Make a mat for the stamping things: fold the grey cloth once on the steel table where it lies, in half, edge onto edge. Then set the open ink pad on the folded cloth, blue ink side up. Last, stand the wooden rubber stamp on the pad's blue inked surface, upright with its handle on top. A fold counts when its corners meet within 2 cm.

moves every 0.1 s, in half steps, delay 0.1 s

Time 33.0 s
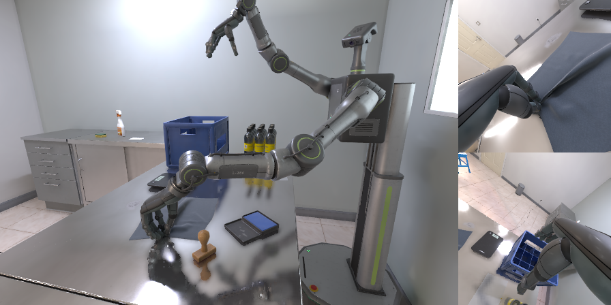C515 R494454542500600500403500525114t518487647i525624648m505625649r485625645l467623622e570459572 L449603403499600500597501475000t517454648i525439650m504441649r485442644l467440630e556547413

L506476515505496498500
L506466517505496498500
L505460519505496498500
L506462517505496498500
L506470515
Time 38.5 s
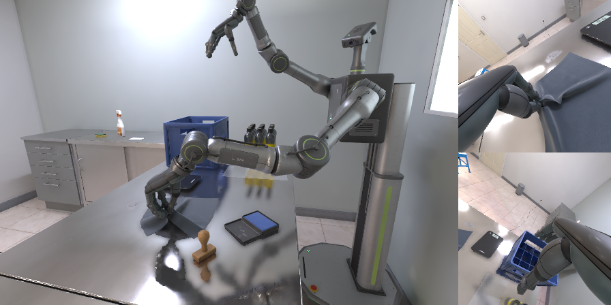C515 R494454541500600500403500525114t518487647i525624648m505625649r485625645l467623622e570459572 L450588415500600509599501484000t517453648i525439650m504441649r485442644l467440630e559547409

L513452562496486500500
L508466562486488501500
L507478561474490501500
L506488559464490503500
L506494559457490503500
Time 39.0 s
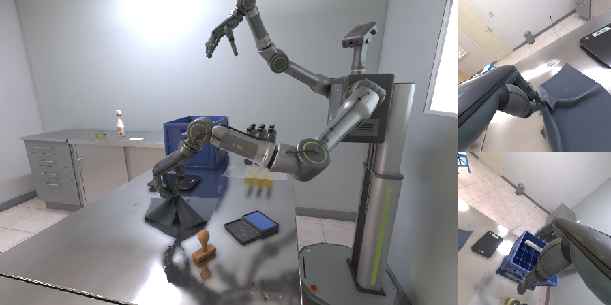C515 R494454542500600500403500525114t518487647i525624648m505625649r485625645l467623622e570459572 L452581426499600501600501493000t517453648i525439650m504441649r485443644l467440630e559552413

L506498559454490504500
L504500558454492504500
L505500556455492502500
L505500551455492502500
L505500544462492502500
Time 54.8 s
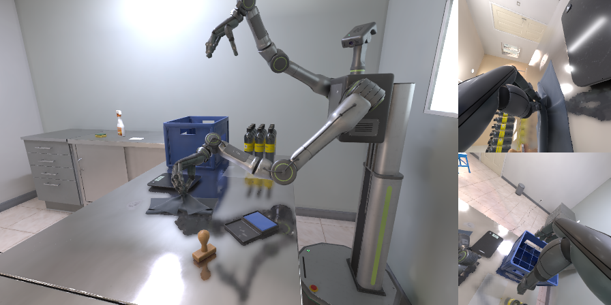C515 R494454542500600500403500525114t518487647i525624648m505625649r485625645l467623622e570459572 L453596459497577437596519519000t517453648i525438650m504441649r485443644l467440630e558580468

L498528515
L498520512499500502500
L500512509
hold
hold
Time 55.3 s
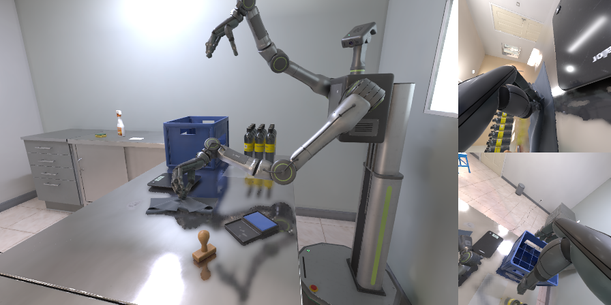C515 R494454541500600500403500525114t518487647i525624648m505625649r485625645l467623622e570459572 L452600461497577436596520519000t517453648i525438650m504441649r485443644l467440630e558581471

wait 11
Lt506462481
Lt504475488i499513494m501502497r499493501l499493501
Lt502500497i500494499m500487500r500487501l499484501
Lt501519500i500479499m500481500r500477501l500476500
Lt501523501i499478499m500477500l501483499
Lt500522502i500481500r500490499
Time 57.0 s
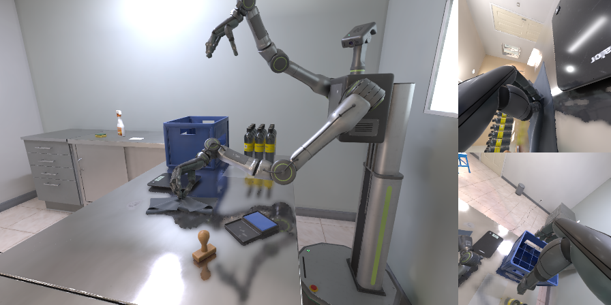C515 R494454542500600500403500525114t518487647i525624648m505625649r485625645l467623622e571459572 L452601461497577436596520519016t518460647i525426649m504426649r485425645l466421631e558581471

Lt500508501i500493500m500492500r500493499l501494500
Li500499500m500498500
Lt500499500
Li500501500
hold
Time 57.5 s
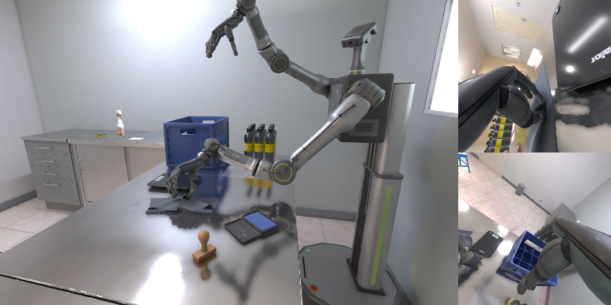C515 R494454542500600500403500525114t518487647i525624648m505625649r485625645l467623622e571459572 L452601461497577436596520519041t518473648i525415649m505415649r485415644l467413630e558581471

hold
L503494502
L503492502
L503486502
L502480504
L502476504
L502472504
L504468505
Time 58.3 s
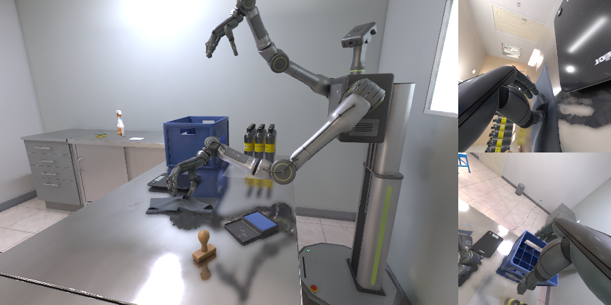C515 R494454542500600500403500525114t518487647i525624648m505625649r485625645l467623622e571459572 L452598461497577436596520519041t518473648i525415649m505415649r485415644l467413630e558580471

L503468506
L503470506
L502474504
L502478504
hold
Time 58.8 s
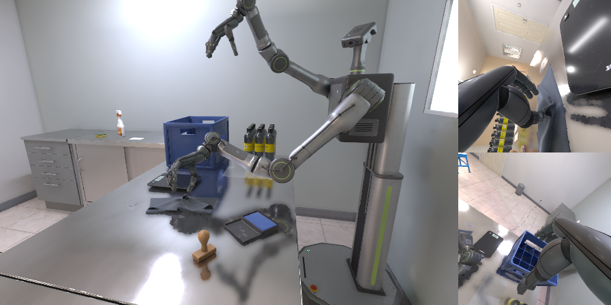C515 R494454542500600500403500525114t518487647i525624648m505625649r485625645l467623622e571459572 L452593462497577436596520519041t518473648i525415649m505415649r485415644l467413630e556579471

hold
hold
hold
L503496495505502498500t500504500i500496500m500496500r500496500l500496500
L505496487511504497500t500507500i500493500m500493500r500492500l500492500
L506494473522508494500t500510500i500490500m500490500r500490500l500490499
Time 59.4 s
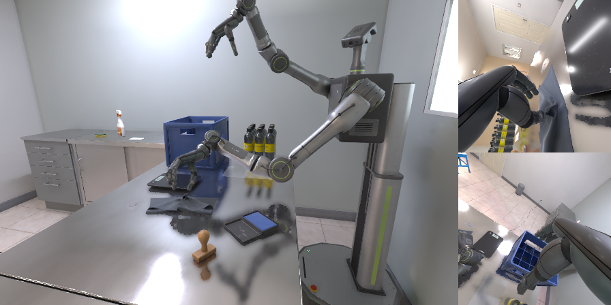C515 R494454542500600500403500525114t518487647i525624648m505625649r485625645l467623622e570459572 L452592462497578437596519519044t518475648i525413649m505413649r485413644l467410630e556578470

L506494465529512493500t500511500i500489500m500490500r500489500l500492500
L508492458537516491500t500509500i500492500m500492500l500494500
L507492456540518490500l500496500
L508490454542518491500l500497500
L508492454543518490500
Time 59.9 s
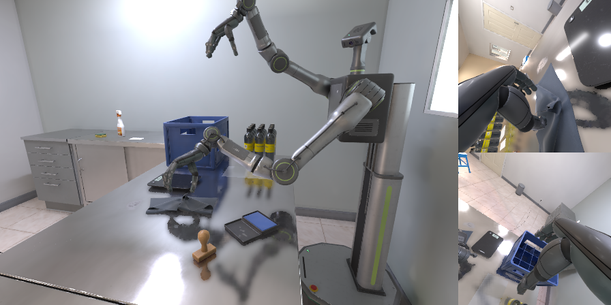C515 R494454541500600500403500525114t518487647i525624648m505625649r485625645l467623622e570459572 L453592455497589455599510513070t518488648i525401649m505401649r485400644l467399630e556575452

L508494454544516491500
L508498454544516491500
L507506456543516492500
L508514458541516496500
L507522463538514498500
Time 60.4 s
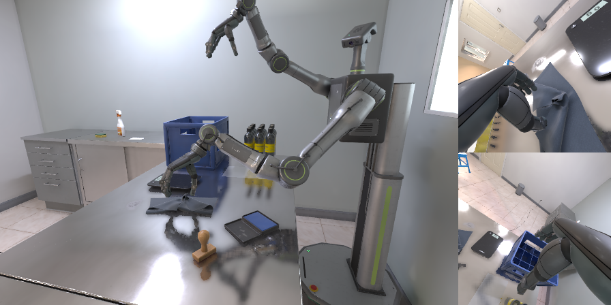C515 R494454541500600500403500525114t518487647i525624648m505625649r485625645l467623622e570459572 L454593447499598482600501503070t518488648i525401649m505400649r485400644l467397630e558568432

L505526471532512500500
L505528480523508499500
L504528489
L505526496
L504526500503500502500
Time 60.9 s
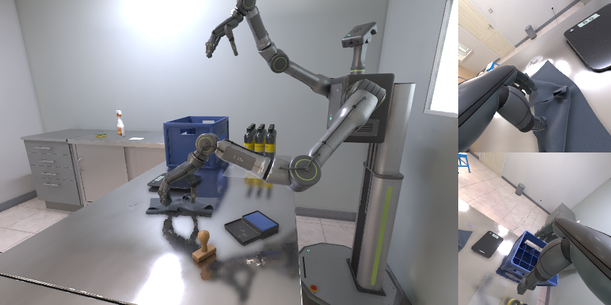C515 R494454541500600500403500525114t518487647i525624648m505625649r485625645l467623622e570459572 L454599443500600499600500497070t518488648i525401649m505400649r485400644l467397630e561566424

L502520501
L502514501
hold
L503502502500500500500
hold
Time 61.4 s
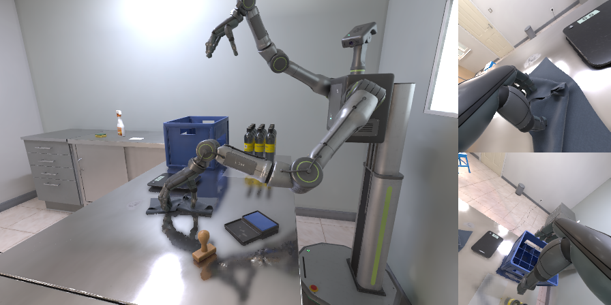C515 R494454541500600500403500525114t518487647i525624648m505625649r485625645l467623622e570459572 L454603443499600500600501497070t518488648i525401649m505400649r485400644l467397630e562568424

L503498502
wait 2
L502500501t500503500i500496500m500497501r500496500l500497500
Lt500508500i500493500m500492501r500493500l500495499
Lt500513500i500490500m500487500r500490500l500493498
L503502502t500516499i500489500m501483499r500489500l500491497
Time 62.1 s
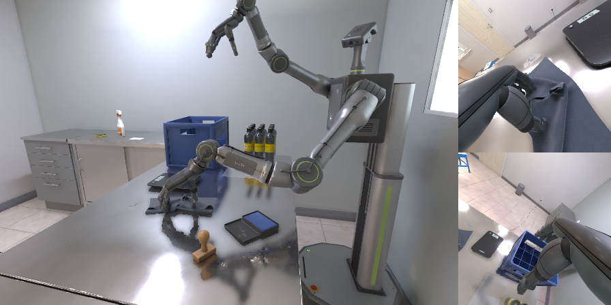C515 R494454542500600500403500525114t518487647i525624648m505625649r485625645l467623622e570459572 L454603443499600500600501497084t518495648i525394649m505394649r485393645l467394630e562568424

Lt500516499i500489500m501482499r500489500l500489495
Lt500516498i500489500m501482499r500490500l500490496
Lt501513497m500486499r500493500l500493497
Lr500496500
Lt500498501m499497500
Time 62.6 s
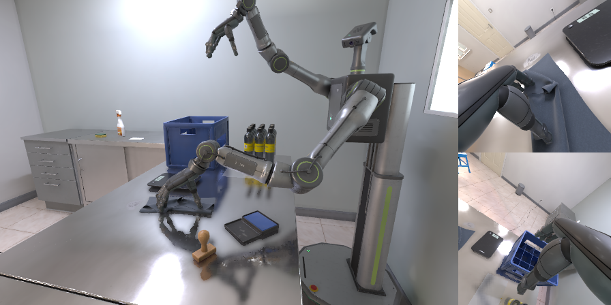C515 R494454542500600500403500525114t518487647i525624648m505625649r485625645l467623622e570459572 L454603443499600500600501497114t519518645i525379649m506370648r485379645l467380624e562568424

Lt499488504i500505501m499504501r500502500l500501500
Lt500476506i500513502m499512502r500506500l500503502
Lt500475505i500513502m500513502l500503502
Lt501485503i500507501m500508501
Lt500495501i500501500m500503500r500502500l500502501
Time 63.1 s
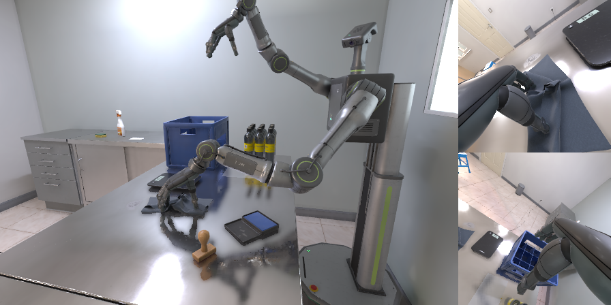C515 R495454542500600500403500525114t518487647i525624648m505625649r485625645l467623622e570459572 L454603443500600500600500497092t517496651i525391651m505382650r485385645l467385626e562568424

Lt500503499i500498499r500502500
Lt500505499i500497499m500499500
Lt500506499i500497499
Lt500506499m500499500r500502500l500501501
Li500498500
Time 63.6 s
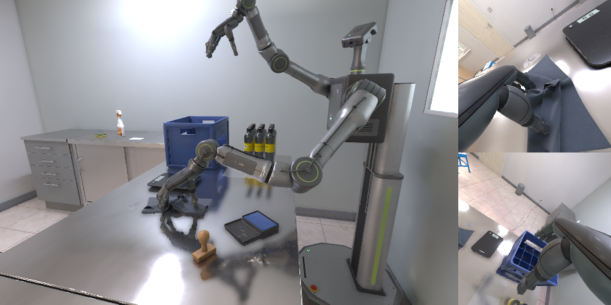C515 R494454542500600500403500525114t518487647i525624648m505625649r485625645l467623622e570459572 L454603443500600500600500497100t517502650i525388650m505382649r485387645l467386627e562568424

Lt501503499
Li500499500
Lt501502499
hold
L503496499t500502500m500499500
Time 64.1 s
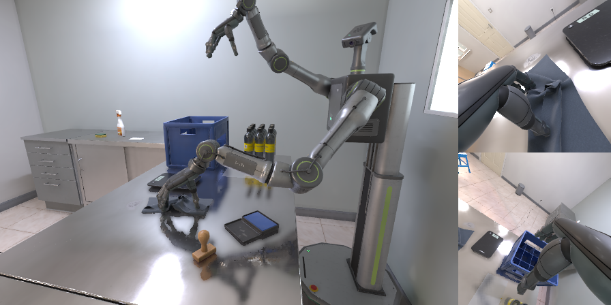C515 R494454542500600500403500525114t518487647i525624648m505625649r485625645l467623622e570459572 L454603443499600500600501497104t518505648i525386650m505382649r485388645l467387627e562568424

L503490499
L505478496
L507466492
L509452484t500501500i500497500m500499500r500495500l500497499
L510442478t500502499i500493499r500491500l499493497
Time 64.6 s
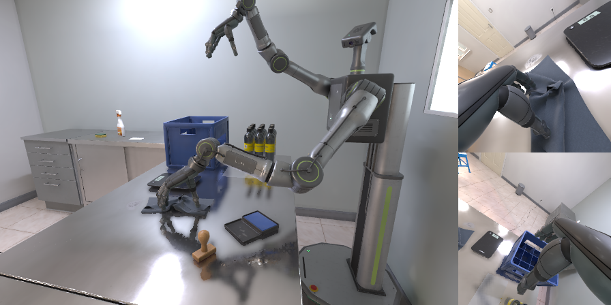C515 R494454541500600500403500525114t518487647i525624648m505625649r485625645l467623622e570459572 L455599442499600500600501497106t517507649i525385650m505381649r485387645l467386627e562566422

L511438472m500498500
L512440470m500499500r500495500l500496498
L511450472
L509462480
L506474490
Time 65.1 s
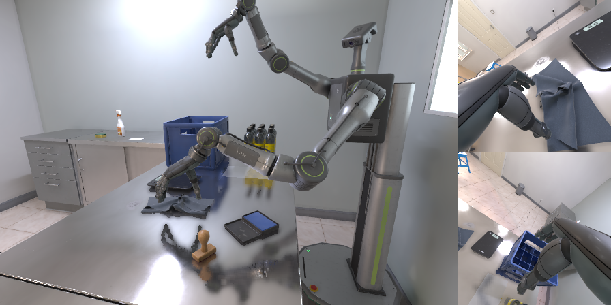C515 R494454541500600500403500525114t518487647i525624648m505625649r485625645l467623622e570459572 L456589436499600500600501497112t517509648i525379649m505379649r485379645l467380624e562560416

L505486496
hold
hold
hold
L503498499502506505500t500496500i500503500m500502499r500502500l500502501
L501498498504510509500t500493500i500507500m500505499r500506500l500504502
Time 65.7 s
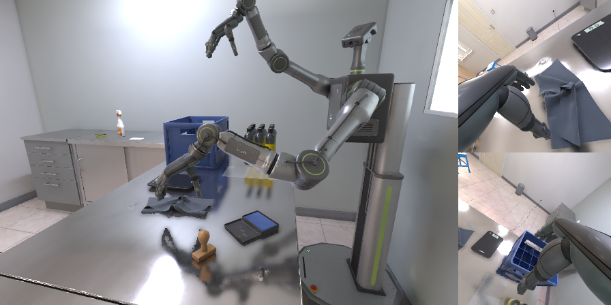C515 R494454542500600500403500525114t518487647i525624648m505625649r485625645l467623622e570459572 L456588435499600500600501496110t517508648i525380649m505380649r485379645l467380624e562560415

L498502495506520517500t500490500i500510500m500508500r500509500l500507503
L495502493508526523500t500489500i500510500m500510500r500510500l500508503
L494506490510530527500t500489500i500510500m500511500r500510500l500507503
L493504489511532529500t500489500i500510500m500511500r500511500l500506502
L493504489513534530500t500489500i500511500m500511500r500511500l500507502
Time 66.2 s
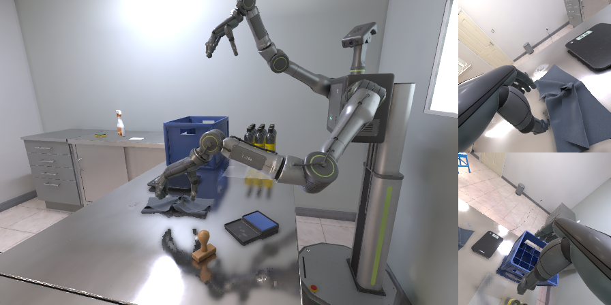C515 R494454541500600500403500525114t518487647i525624648m505625649r485625645l467623622e570459572 L454589434486599507597515479078t518492648i525396649m505395649r485394645l467391629e568560409

L493504489513534530500t500489500i500511500m500511500r500511500l500509501
L493506489513534530500t500489500i500511500m500511500r500511500l500510501
L491506488512534532500t500490500i500511500m500511500r500511500l500510500
L492506486512534532500t500491500i500511500m500511500r500511500l500510500
L492506486514534533500t500492500i500505500m500505500r500505500l500510500
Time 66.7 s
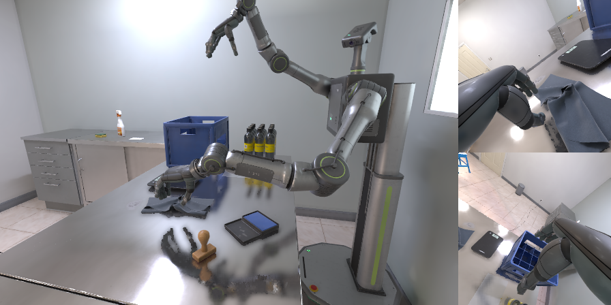C515 R494454542500600500403500525114t518487647i525624648m505625649r485625645l467623622e570459572 L451591433469593520584536459045t518476648i525414649m505412649r485412645l467407630e572560404

L492506486513534530500t500498500i500504500m500504500r500505500l500505500
L491506488513532530500t500498500m500503500r500503500l500505500
L491508492511526525500i500502500m500501500
L493512496509520521500t501489498i500506499m500503500
L496514500507514516500t500499500i500501500m500501500
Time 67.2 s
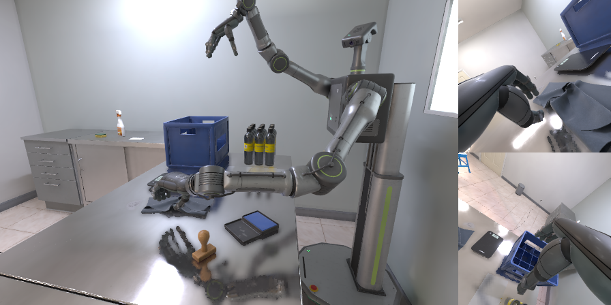C515 R494454541500600500403500525114t518487647i525624648m505625649r485625645l467623622e570459572 L449592431459584535566554448035t518470648i525419649m505417649r485417645l467414630e569559407

L499516502505510512500t501495499i500503500m500502500
L501518503505508507500t500504501i500497500m500500501
L500520504503506506500i500498500
L502520505504504505500
L502520505502504504500
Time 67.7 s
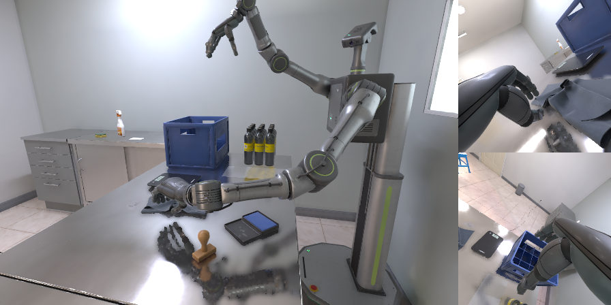C515 R494454542500600500403500525114t518487647i525624648m505625649r485625645l467623622e570459572 L448597431456580540559560446034t518470648i525418649m505418650r485417645l467415630e566559411

L502516504t500501500m500500499
L502510504501502503500
hold
hold
L503498502
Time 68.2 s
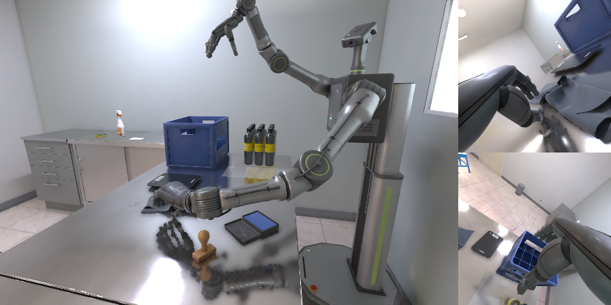C515 R494454542500600500403500525114t518487647i525624648m505625649r485625645l467623622e570459572 L447599432455579542557561446035t518471648i525418649m505418649r485417645l467415630e564559413

hold
hold
hold
L502496505
L499498511
L496498516
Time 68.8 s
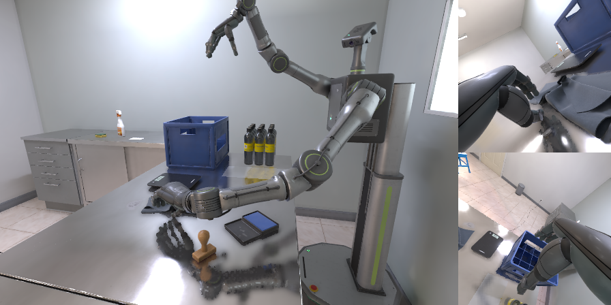C515 R494454541500600500403500525114t518487647i525624648m505625649r485625645l467623622e570459572 L447600432455579542557561446035t518470648i525418649m505418649r485417645l467415630e563559413

L493498521
L489498524
L485498522
L484496521t500502500
L483496518t499502500
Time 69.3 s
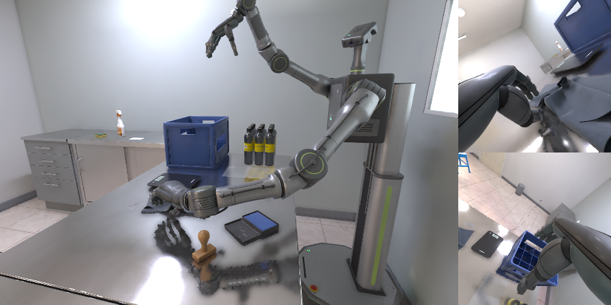C515 R494454542500600500403500525114t518487647i525624648m505625649r485625645l467623622e570459572 L444600435455579542557561446034t518469648i525418649m505418649r485417645l467415630e560559417

L485492519t499503501
L487490515
L492490514500500500500
L494490510
hold
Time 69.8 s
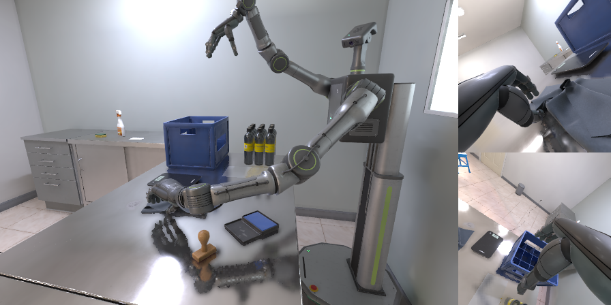C515 R494454542500600500403500525114t518487647i525624648m505625649r485625645l467623622e570459572 L441599438456579542557561446036t517472648i525418649m505418649r485417645l467415630e556556420

L502492505t501499499
hold
L505492503
hold
hold
hold
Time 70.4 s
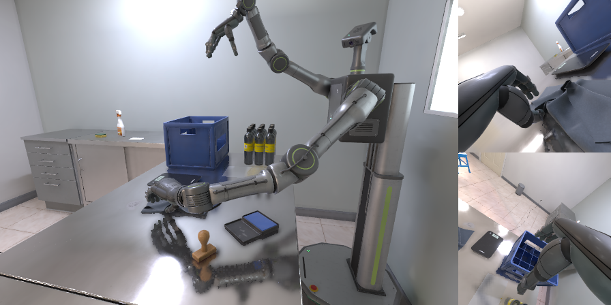C515 R494454541500600500403500525114t518487647i525624648m505625649r485625645l467623622e570459572 L440599438455579542557561446035t518471647i525418649m505418649r485417645l467415630e556556420

hold
L507494504
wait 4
Lt500498500i500502500m500503500r500504500l500504500
Lt500497500i500504500m500504500r500505500l500505500
Lm500504500r500505500l500505500
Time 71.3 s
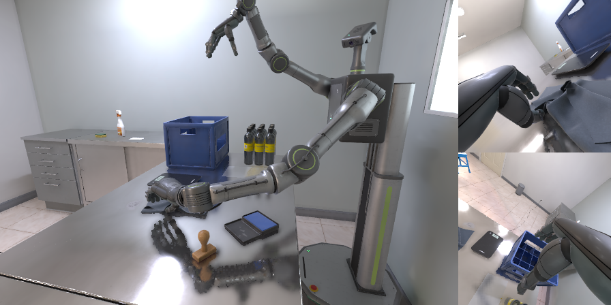C515 R494454542500600500403500525114t518487647i525624648m505625649r485625645l467623622e570459572 L440598438455579542557561446033t518470647i525419649m505419649r485419645l467417630e556557420

Lt500497500i500504500m500504500r500505500l501505500
Li500504500m500504500r500505500l501506500
L505494503t500497500i500504500m500504500r500505500l500505500
Lt500497500i500504500m500504500r500505500l500505500
Lt499497500i500504500m500504500r500505500l500505500
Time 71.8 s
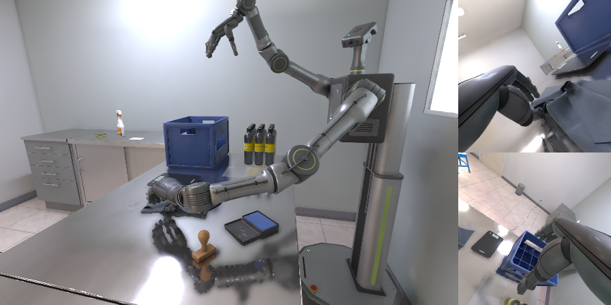C515 R494454542500600500403500525114t518487647i525624648m505625649r485625645l467623622e570459572 L440598439455579542557561446023t518466648i525426649m505426649r485427645l467425630e556557420

Lt499497500i500504500m500504500r500505500l500505500
Lt500496500i500504500m500504500r500505500l500505500
Lt500496500i500504500m500504500r500505500l500505500
Lt500496500i500504500m500504500r500505500l500505500
Lt500496500i500505500m500504500r500506500l500506500
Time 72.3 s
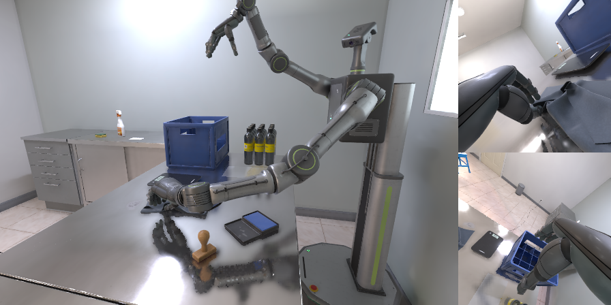C515 R494454542500600500403500525114t518487647i525624648m505625649r485625645l467623622e570459572 L440598439455579542557561446011t518461648i525432649m505432649r485435645l467433630e556557420

Lt500496500i500505500m500504500r500506500l500506500
Lt500496500i500505500m500505500r500506500l500505500
Lt500496500i500505500m500505500
Lt500496500i500505499m500505500
Lt500496500i500505499m500505500
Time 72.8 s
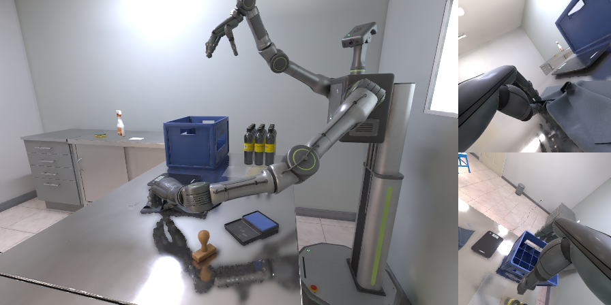C515 R494454542500600500403500525114t518487647i525624648m505625649r485625645l467623622e570459572 L440598439455579542557561446000t518455648i525438650m505439649r485443645l467440630e556557420

Lt500495500
Lt500494500
Lt500495500
Lt501484495i499510497m500505498
Lt503470487i498518493m501509496
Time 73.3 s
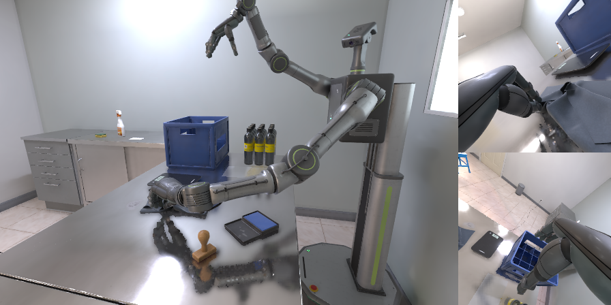C515 R494454542500600500403500525114t518487647i525624648m505625649r485625645l467623622e570459572 L440598439455579542557561446000t518454649i526439650m505442650r485443645l467440630e556557420

Lt505459479i497525489m501511494
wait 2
L506494501
hold
L504492505
L502488508500498500500
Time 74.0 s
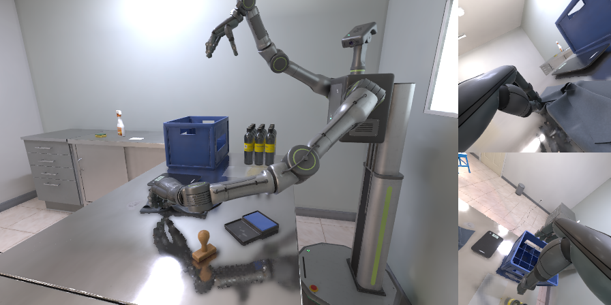C515 R494454541500600500403500525114t518487647i525624648m505625649r485625645l467623622e570459572 L440598438455579542557561446000t517452648i525439650m505444649r485443645l467440630e557557420

L497482514498496499500
L494478519498494499500
L490474522497492498500
L489472524498492496500
L490472522498492496500
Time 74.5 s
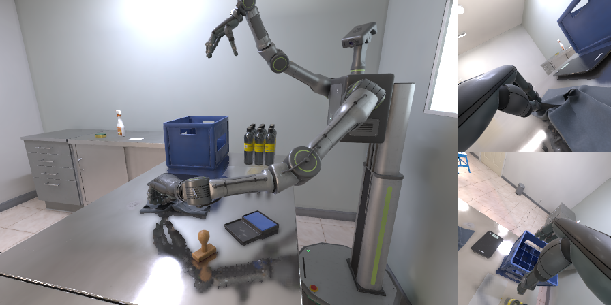C515 R494454542500600500403500525114t518487647i525624648m505625649r485625645l467623622e570459572 L438595441455580539560560447000t517452648i525439650m505444649r485443645l467440630e558558419

L492476518498494499500
L495482513
hold
L502492504500498500500
hold
